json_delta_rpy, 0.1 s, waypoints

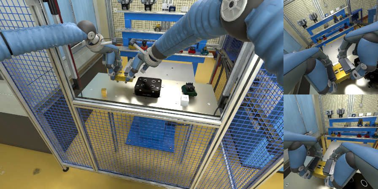R 875 246 1016, -1 56 -83, 100 3 0, 62, tips 26 29 198, 42 117 200, 11 117 200, -19 69 90. L 873 341 1017, 0 -10 -99, -100 -3 1, 62, tips 26 -28 198, 42 -116 200, 11 -116 200, -19 -69 90. Camera 113 24 1465, 78 16 -61, 20 -98 0

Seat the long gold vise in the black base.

{"right": {"position": {"x": -8.2, "y": -41.2, "z": 32.9}, "rotation": {"roll": -0.3, "pitch": 0.2, "yaw": 0.4}, "grip": 0.31, "thumb": {"thumb_x": 2.7, "thumb_y": 24.9, "thumb_z": -4.2}, "index": {"index_x": -1.1, "index_y": -13.3, "index_z": -2.4}, "middle": {"middle_x": -0.6, "middle_y": -12.5, "middle_z": -3.5}, "ring": {"ring_x": 0.0, "ring_y": 0.0, "ring_z": -0.1}}, "left": {"position": {"x": -7.4, "y": -39.8, "z": 33.4}, "rotation": {"roll": 0.4, "pitch": -0.3, "yaw": 0.5}, "grip": 0.31, "thumb": {"thumb_x": 2.3, "thumb_y": -25.5, "thumb_z": -4.3}, "index": {"index_x": -1.3, "index_y": 12.8, "index_z": -2.0}, "middle": {"middle_x": -0.5, "middle_y": 11.9, "middle_z": -3.3}, "ring": {"ring_x": 0.0, "ring_y": 0.0, "ring_z": -0.1}}}
